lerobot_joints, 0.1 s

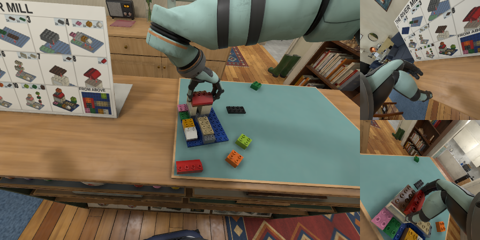R joints 139 46 -104 96 -126 135 -77, 538 -132 90, 3 0 -100, 8 -100 0, 57, tips 13 4 105, 17 74 105, 3 74 104. L joints 153 104 -103 136 130 -125 139, 436 322 151, 0 0 -100, -77 -64 0, 44, tips 12 -11 104, 18 -67 105, 3 -67 105. Torso joints 106. Base. Head -9 32. Camera 248 -11 346, 63 -13 -77, -14 -99 5
{"right_j1.pos": 138.6, "right_j2.pos": 46.4, "right_j3.pos": -104.4, "right_j4.pos": 95.9, "right_j5.pos": -125.8, "right_j6.pos": 134.9, "right_j7.pos": -76.9, "right_grip.pos": 71, "right_thumb_x.pos": 13.2, "right_thumb_y.pos": 3.9, "right_thumb_z.pos": 104.6, "right_index_x.pos": 17.4, "right_index_y.pos": 74.0, "right_index_z.pos": 105.2, "right_middle_x.pos": 3.4, "right_middle_y.pos": 74.1, "right_middle_z.pos": 104.4, "left_j1.pos": 152.6, "left_j2.pos": 103.8, "left_j3.pos": -103.4, "left_j4.pos": 136.1, "left_j5.pos": 130.1, "left_j6.pos": -124.7, "left_j7.pos": 139.1, "left_grip.pos": 55, "left_thumb_x.pos": 12.1, "left_thumb_y.pos": -10.5, "left_thumb_z.pos": 104.5, "left_index_x.pos": 18.1, "left_index_y.pos": -67.5, "left_index_z.pos": 105.4, "left_middle_x.pos": 3.1, "left_middle_y.pos": -67.1, "left_middle_z.pos": 105.1, "t1.pos": 105.6, "forward.pos": 0.0, "left.pos": 0.0, "turn_left.pos": 0.0, "pan.pos": -8.5, "tilt.pos": 31.6}

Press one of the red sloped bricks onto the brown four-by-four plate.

{"right_j1.pos": 138.8, "right_j2.pos": 46.3, "right_j3.pos": -104.5, "right_j4.pos": 95.9, "right_j5.pos": -125.5, "right_j6.pos": 135.1, "right_j7.pos": -77.1, "right_grip.pos": 55, "right_thumb_x.pos": 14.2, "right_thumb_y.pos": 3.9, "right_thumb_z.pos": 104.6, "right_index_x.pos": 17.4, "right_index_y.pos": 74.0, "right_index_z.pos": 106.2, "right_middle_x.pos": 3.4, "right_middle_y.pos": 73.0, "right_middle_z.pos": 104.4, "left_j1.pos": 152.8, "left_j2.pos": 103.8, "left_j3.pos": -103.3, "left_j4.pos": 136.0, "left_j5.pos": 130.4, "left_j6.pos": -125.0, "left_j7.pos": 139.2, "left_grip.pos": 55, "left_thumb_x.pos": 12.1, "left_thumb_y.pos": -10.6, "left_thumb_z.pos": 104.5, "left_index_x.pos": 18.1, "left_index_y.pos": -67.6, "left_index_z.pos": 105.4, "left_middle_x.pos": 3.1, "left_middle_y.pos": -67.2, "left_middle_z.pos": 105.0, "t1.pos": 105.0, "forward.pos": 0.0, "left.pos": 0.2, "turn_left.pos": 0.0, "pan.pos": -8.5, "tilt.pos": 31.6}
